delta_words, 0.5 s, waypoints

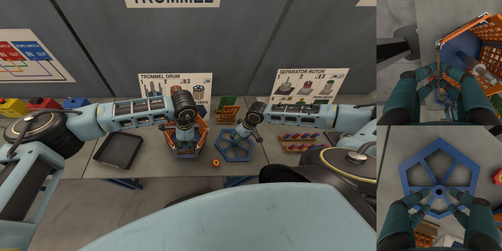R 274 610 322, 0 100 0, -85 0 -52, 36, tips 19 -26 131, 19 26 131, -19 26 131, -19 -26 131. L -12 481 239, 0 100 0, -2 0 100, 0, tips 19 6 131, 19 -9 131, -19 -8 130, -19 6 130. Base. Camera 692, 0 83 55, 100 0 0

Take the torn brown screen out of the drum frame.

R close 1t500500500i500500500m500500500r500500500 L up 14 tipaway 0t500485492i500523487m500523487r500479488 B500500500
